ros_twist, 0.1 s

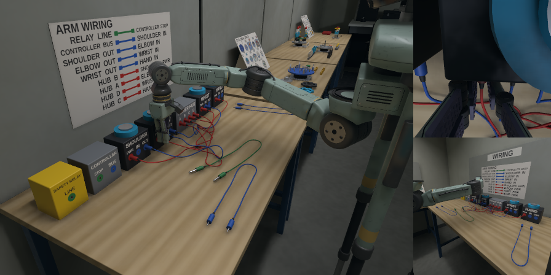R 818 107 58, 0 0 -100, 5 -100 0, 13. Base. Camera 238 873 547, 41 -79 -46, -89 -47 0

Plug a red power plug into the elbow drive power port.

twist: {linear: {x: 0.026, y: -0.001, z: -0.003}, angular: {x: 0.02, y: -0.02, z: 0.01}}
gripper: {position: 0.000}
cmd_vel: {linear: {x: 0.000, y: 0.000}, angular: {z: 0.00}}
